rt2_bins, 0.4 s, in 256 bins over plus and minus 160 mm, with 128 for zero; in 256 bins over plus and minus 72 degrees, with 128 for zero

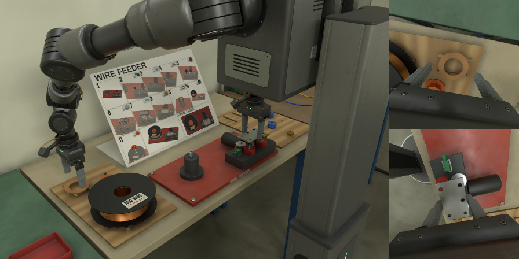R 296 -192 113, 0 0 -100, 100 2 0, 57. L 573 373 57, 0 0 -100, 100 -3 0, 102. Base. Camera -414 755 731, 65 -61 -46, -69 -73 -1

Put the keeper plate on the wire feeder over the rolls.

0 128 128 123 128 128 128 145 128 128 128 128 128 128 19 128 128 128
